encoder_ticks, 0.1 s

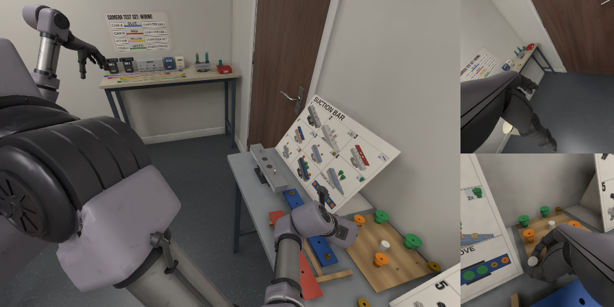R joints -15 41 96 -6 -56 132, 439 -589 29, 64 3 -77, -7 -99 -10, 9, tips 15 30 125, 22 64 126, 5 43 74, -11 40 66, -27 38 59. L joints 48 28 98 29 -108 4, 592 425 346, 0 0 -100, -100 0 0, 96, tips 15 12 123, 26 -105 124, 5 -106 125, -16 -106 122, -40 -102 103. Torso joints 516. Base. Camera -51 -409 623, 74 27 -62, 35 -94 1
1872,2511,3135,1976,1409,3552,9,15,30,125,22,64,126,5,43,74,-11,40,66,-27,38,59,2599,2366,3164,2377,814,2093,96,15,12,123,26,-105,124,5,-106,125,-16,-106,122,-40,-102,103,516,0,0,2048

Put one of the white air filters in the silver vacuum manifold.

1872,2510,3135,1976,1409,3552,0,16,41,122,21,53,122,5,43,71,-11,40,63,-27,38,56,2599,2366,3164,2377,814,2093,96,15,12,123,26,-105,124,5,-106,125,-16,-106,122,-40,-102,103,516,0,0,2048
